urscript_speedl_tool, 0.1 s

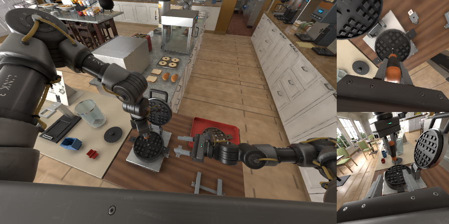R 49 513 215, -91 28 30, 31 0 95, 54. L -120 512 279, -2 100 1, 34 2 -94, 29. Base. Camera 1612, 0 78 63, 100 0 0

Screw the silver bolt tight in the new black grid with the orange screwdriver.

speedl(in_tool([0.000, 0.000, 0.000, 0.00, 0.00, 0.00]), a=5) # right
rq_move(130) # right
speedl(in_tool([0.009, -0.004, -0.001, -0.04, -0.03, -2.18]), a=5) # left
rq_move(255) # left
set_base([0.000, 0.000, 0.00])
